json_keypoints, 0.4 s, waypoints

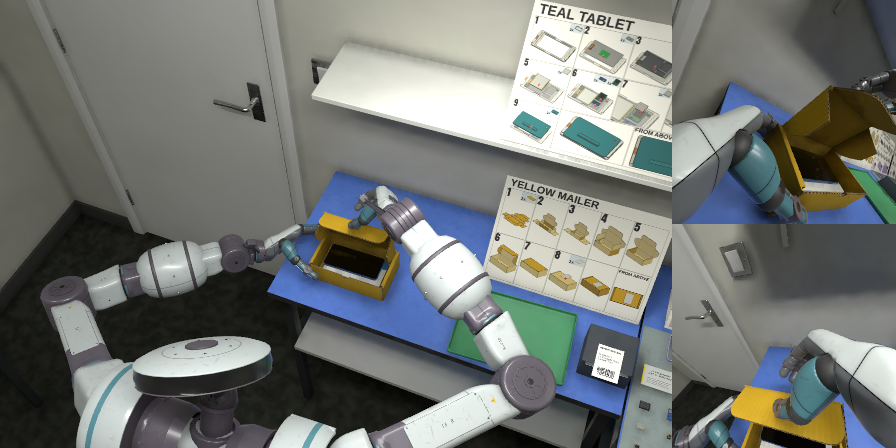R 803 -68 1018, -5 65 -76, 99 -6 -11, 38, tips 20 30 153, 30 88 155, 6 89 154. L 771 31 839, -6 -94 -34, -100 6 -1, 119, tips 21 11 152, 30 -137 148, 6 -132 155. Base. Camera -277 -493 2487, 56 25 -79, 34 -94 -6
{"right": {"points": [808.3, -145.2, 1108.9, 773.8, -65.8, 1020.8, 831.6, -69.3, 1014.3], "thumb": [19.5, 29.6, 153.1], "index": [29.7, 88.0, 154.6], "middle": [5.9, 88.5, 154.5]}, "left": {"points": [778.2, 143.8, 879.4, 702.0, 35.5, 838.5, 840.8, 26.8, 839.3], "thumb": [21.5, 10.8, 151.7], "index": [30.0, -136.6, 148.4], "middle": [6.0, -132.1, 155.2]}, "base": [0.0, 0.0, 0.000]}

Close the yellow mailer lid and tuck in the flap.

{"right": {"points": [800.1, -144.9, 1117.1, 764.8, -65.6, 1029.0, 824.5, -69.2, 1022.3], "thumb": [20.0, 28.3, 153.2], "index": [29.7, 88.3, 154.4], "middle": [5.9, 88.6, 154.4]}, "left": {"points": [778.4, 144.4, 879.4, 706.5, 36.0, 838.0, 836.3, 27.8, 838.5], "thumb": [21.1, -3.3, 153.7], "index": [30.2, -120.8, 153.3], "middle": [4.9, -113.4, 156.6]}, "base": [0.1, 0.2, 0.000]}
